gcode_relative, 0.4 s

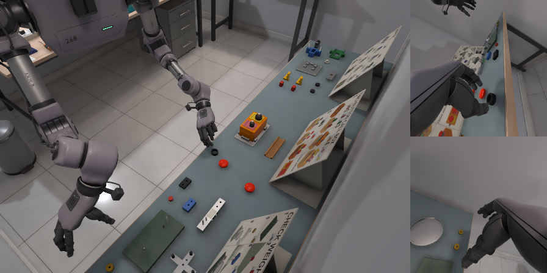R 562 -289 1039, 11 -1 -99, 5 -100 2, 96, tips 15 -12 123, 26 105 124, 5 106 125, -16 106 122, -40 102 103. L 371 259 854, 56 5 -82, -59 72 -36, 42, tips 15 -18 124, 23 -75 125, 5 -75 126, -11 -40 66, -27 -38 59. Base. Camera 988 -228 1720, -55 41 -73, 62 79 -2

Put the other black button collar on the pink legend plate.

T2 G91 G1 X11.5 Y-0.6 Z-0.3 A-1.1 B7.7 C-0.1 S42.2
